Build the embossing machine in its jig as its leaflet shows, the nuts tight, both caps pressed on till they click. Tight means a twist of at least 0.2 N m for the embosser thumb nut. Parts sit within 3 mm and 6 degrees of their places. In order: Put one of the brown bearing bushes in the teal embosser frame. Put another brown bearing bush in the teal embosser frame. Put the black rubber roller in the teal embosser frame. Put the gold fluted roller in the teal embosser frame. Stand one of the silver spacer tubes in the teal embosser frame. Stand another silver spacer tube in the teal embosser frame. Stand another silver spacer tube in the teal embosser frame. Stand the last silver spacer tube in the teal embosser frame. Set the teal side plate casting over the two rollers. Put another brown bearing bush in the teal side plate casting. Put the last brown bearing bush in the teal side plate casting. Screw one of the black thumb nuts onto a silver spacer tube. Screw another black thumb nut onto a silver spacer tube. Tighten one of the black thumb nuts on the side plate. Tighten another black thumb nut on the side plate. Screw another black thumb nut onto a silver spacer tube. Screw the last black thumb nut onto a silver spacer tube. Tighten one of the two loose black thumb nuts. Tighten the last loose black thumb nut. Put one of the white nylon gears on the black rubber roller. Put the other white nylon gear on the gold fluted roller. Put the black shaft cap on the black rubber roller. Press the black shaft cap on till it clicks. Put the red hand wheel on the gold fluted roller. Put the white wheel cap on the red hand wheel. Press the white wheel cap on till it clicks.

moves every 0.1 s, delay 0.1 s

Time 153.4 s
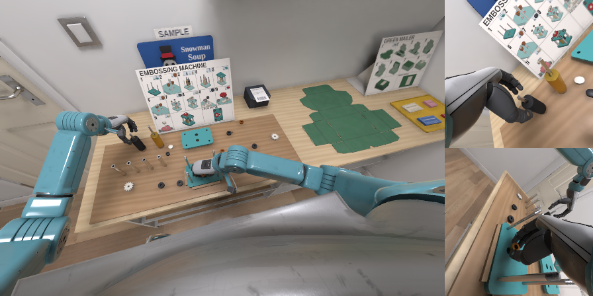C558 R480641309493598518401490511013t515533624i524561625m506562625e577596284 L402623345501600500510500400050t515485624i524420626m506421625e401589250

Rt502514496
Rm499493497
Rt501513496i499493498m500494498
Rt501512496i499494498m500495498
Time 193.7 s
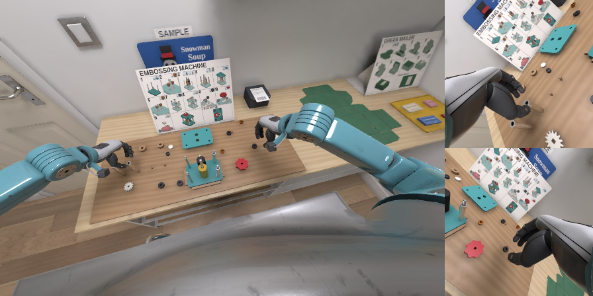C558 R536607328501600500469500595026t515526624i524567625m507567626e609579278 L406626316501600502493502400030t515475624i524430625m506431625e371561228

L499522499
L500517499
L500511500
L500505500
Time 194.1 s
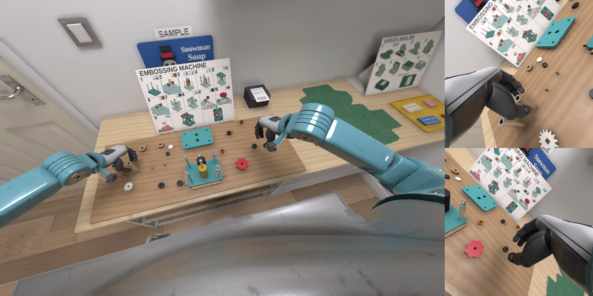C558 R536607328501600500469500595026t515526624i524567625m507567626e609579278 L406634316501600502493502400030t515475624i524430625m506431625e373565229

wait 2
L500500500
hold
Lt500495500i500504500m500506500
L500500501t500489500i500509500m500511500
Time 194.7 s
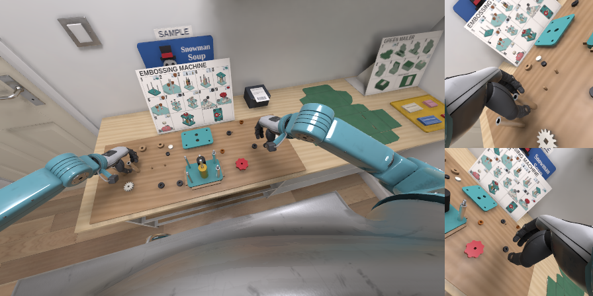C558 R536607328501600500469500595026t515526624i524567625m507567626e609579278 L406635316501600502493502400028t515474624i524431625m506432625e373565229

Lt500489500i500510500m500511500
Lt500496500i500509500m500505500
L499500500t500499500i500504500
Lt500495498m500504498
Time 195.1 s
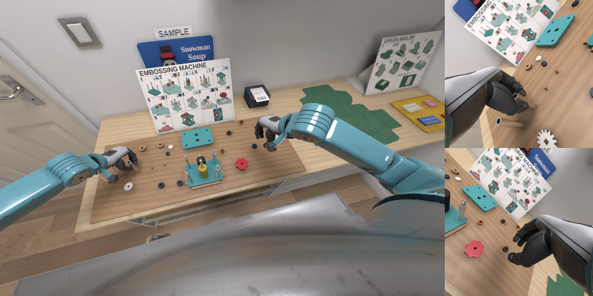C558 R536607328501600500469500595026t515526624i524567625m507567626e609579278 L406635316501600502493502400011t515467625i524442625m506440626e373565229

Lt502483494i499505498m500509496
Lt502479492i498507497m500511495
L500496500t501483494m500510496
L500490500i498508497
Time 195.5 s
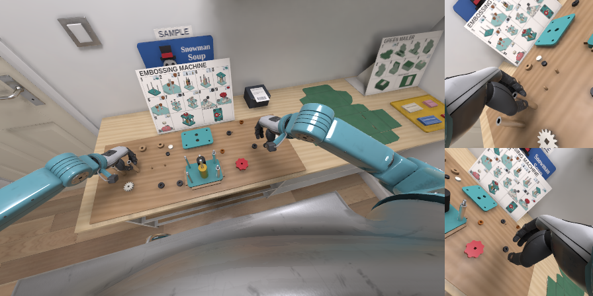C558 R536607328501600500469500595026t515526624i524567625m507567626e609579278 L406634316501600502493502400007t516464623i523442625m507442625e373565229

L504482500t500485495m499509496
L510476500t500485495i499507497
L525471501t500486495m499508496
L543468503i499506498e505504518
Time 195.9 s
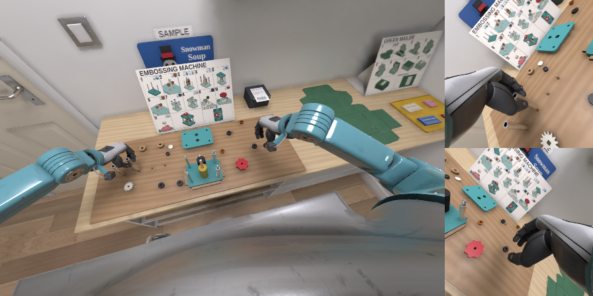C558 R536607328501600500469500595026t515526624i524567625m507567626e609579278 L411625316501600502493502400007t516464624i523442624m506442625e372563229

L557467503t500487496m500507497e510510528
L562467503t500485495i499507498m500508497
L563468503t500483494i499508497m500509496
L563469503t500481493i498509497m499510495
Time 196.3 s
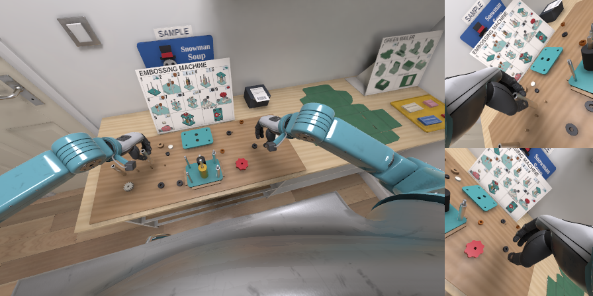C558 R536606328501600500469500595026t515526624i524567625m507567626e609579278 L435611317501600502493502400006t516464624i524442625m507442625e378568243

L562472502t500483493i498508497
L559476502t500484494
L548484502m500509496e534505538
L532495501t499485494
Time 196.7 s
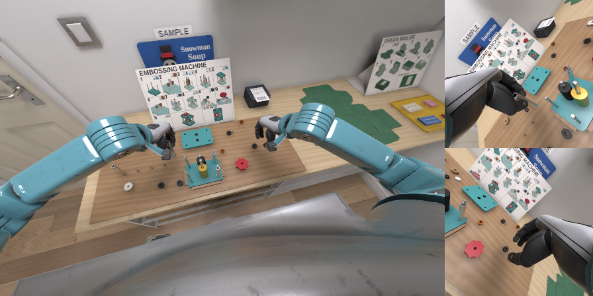C558 R536607328501600500469500595026t515526624i524567625m507567626e609579278 L459601318501600502493502400006t516463624i523442625m506442625e393573261

L517502501
Lt499488496i499506498m499507497
Lt499490497i499504499m499506498
Lm500506497
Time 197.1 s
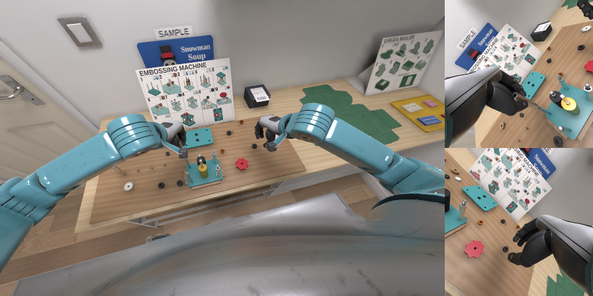C558 R536607328501600500469500595026t515526624i524567625m507567626e609579278 L463602318501600502493502400007t516464624i524442625m506442625e396574264

Li499505498
hold
hold
L500501500
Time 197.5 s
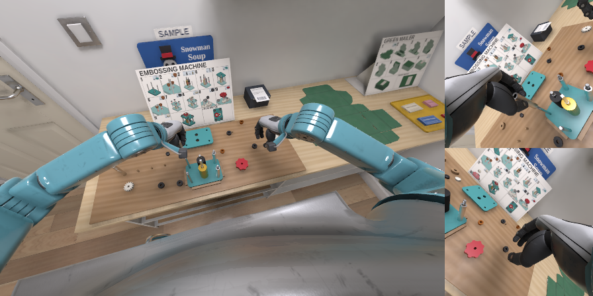C558 R536607328501600500469500595026t515526624i524567625m507567626e609579278 L463602318501600502493502400007t516464624i523442625m507442625e396574264

L500504499
L500506499
L499506500
L499505500
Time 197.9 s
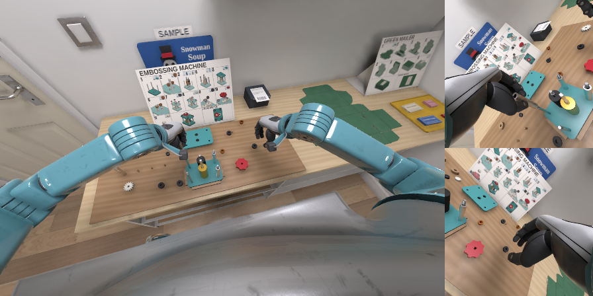C558 R536607328501600500469500595026t515526624i524567625m507567626e609579278 L463604318501600502493502400007t516464624i524442625m507442625e396575263

L500505500
L501504500
L500504500
L500503500
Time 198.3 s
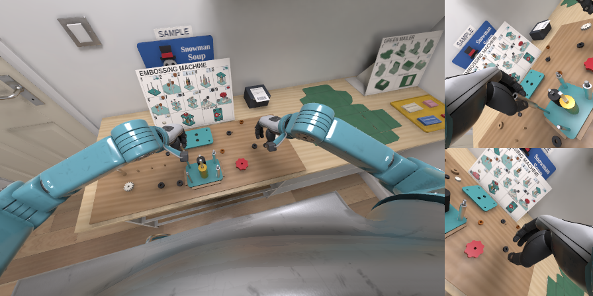C558 R536607328501600500469500595026t515526624i524567625m507567626e609579278 L463606318501600502493502400007t516464624i524442625m507442625e396575262

L500503500
hold
L500501500
hold
